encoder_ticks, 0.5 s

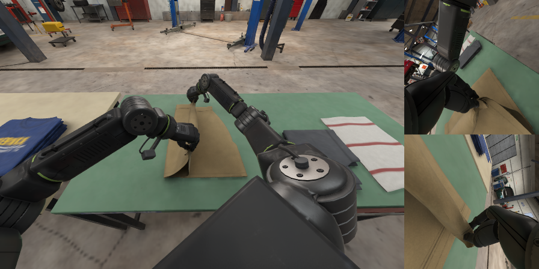R joints 54 40 -29 54 63 -57 -61, 685 -424 893, 29 -30 -91, 72 69 0, 0, tips 14 34 104, 20 46 106, 2 39 106, -10 38 103, -23 40 92. L joints 78 5 -76 103 89 -65 -27, 345 -179 1003, 13 -12 -99, 47 88 -4, 0, tips 12 -33 105, 18 -42 106, 2 -39 106, -10 -38 103, -23 -40 92. Torso joints 703. Base. Head -37 49. Camera 115 -53 1370, 52 -40 -76, -61 -80 0
2659,2504,1714,2658,2765,1396,1358,0,14,34,104,20,46,106,2,39,106,-10,38,103,-23,40,92,2936,2108,1183,3220,3057,1308,1745,0,12,-33,105,18,-42,106,2,-39,106,-10,-38,103,-23,-40,92,703,0,0,2048,1624,2603

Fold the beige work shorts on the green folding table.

2662,2501,1711,2655,2761,1396,1360,0,15,51,97,17,33,101,4,32,102,-10,38,103,-23,40,92,2934,2113,1184,3221,3059,1308,1741,0,18,-70,81,15,-19,92,5,-27,98,-10,-38,103,-23,-41,92,703,-26,-35,2048,1625,2603
